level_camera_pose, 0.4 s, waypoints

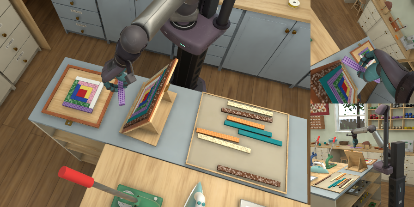R -122 713 432, 21 98 4, -97 21 -10, 17, tips 14 31 124, 24 63 125, 6 63 125, -10 43 56, -22 42 50. Base. Camera 1894, 1 89 45, 100 -1 0
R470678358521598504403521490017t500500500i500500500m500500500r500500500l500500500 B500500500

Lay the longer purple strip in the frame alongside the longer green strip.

R437703372525597498404525509002t501510497i499495498m500495497l501500500
